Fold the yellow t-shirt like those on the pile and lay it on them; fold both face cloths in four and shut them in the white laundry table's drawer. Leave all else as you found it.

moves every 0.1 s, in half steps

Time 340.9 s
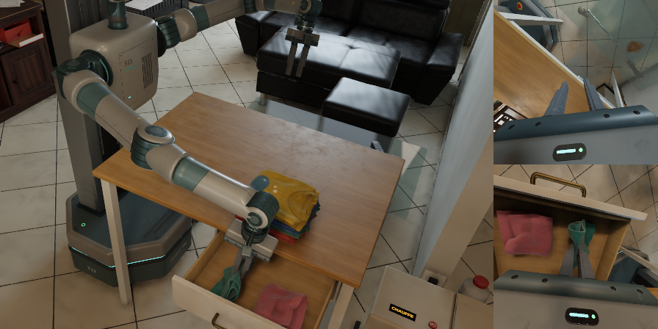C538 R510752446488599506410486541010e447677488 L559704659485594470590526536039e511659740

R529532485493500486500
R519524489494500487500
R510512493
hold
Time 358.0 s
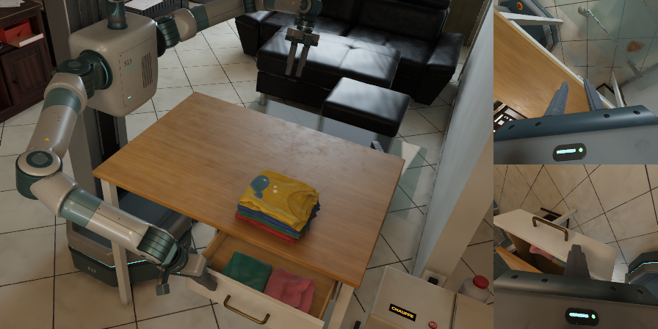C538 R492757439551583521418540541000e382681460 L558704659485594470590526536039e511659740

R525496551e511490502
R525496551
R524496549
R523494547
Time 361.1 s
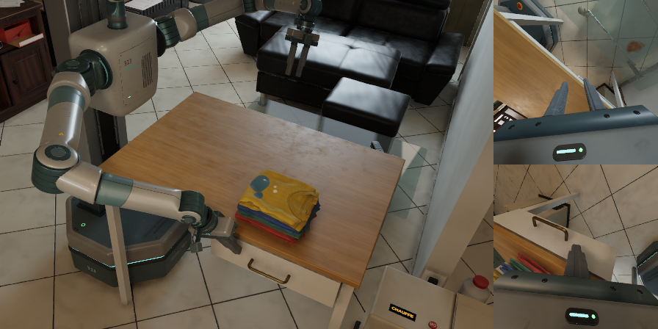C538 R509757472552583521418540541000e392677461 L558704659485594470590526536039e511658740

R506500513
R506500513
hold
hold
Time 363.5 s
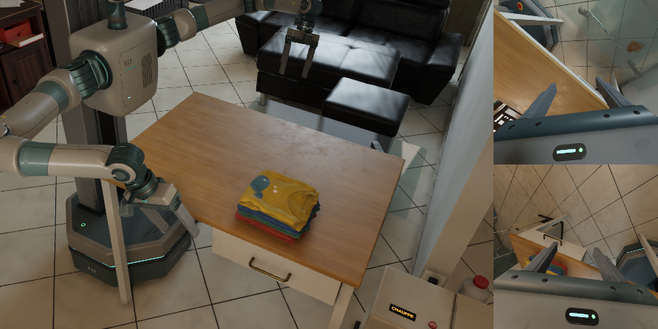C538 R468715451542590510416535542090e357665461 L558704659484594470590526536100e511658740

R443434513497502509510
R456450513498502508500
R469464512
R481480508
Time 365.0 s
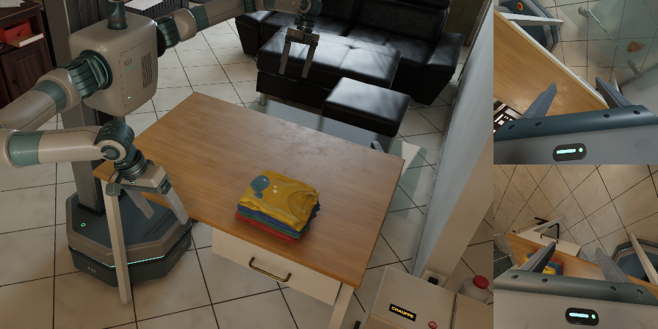C538 R460706453538592508415531543100e353664462 L558704659484594470590526536100e511658740

hold
hold
L498498501
hold
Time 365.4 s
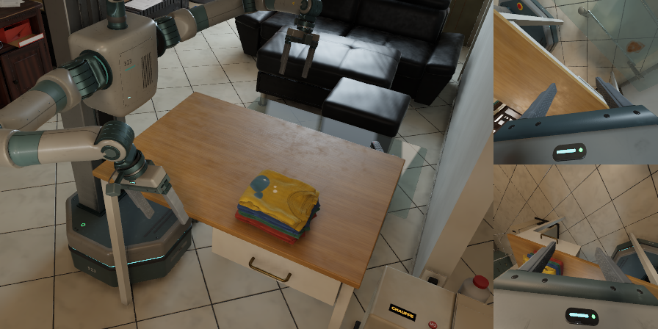C538 R460706453538592508415531543100e353664462 L559705659484594470590526536100e511658740

hold
hold
hold
hold
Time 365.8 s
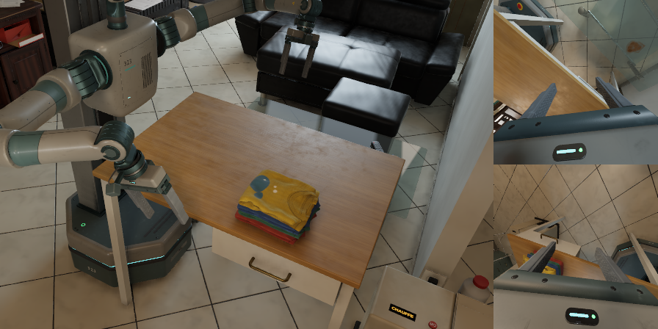C538 R460707453538592508415531543100e353664462 L559705659484594470590526536100e511658740

done
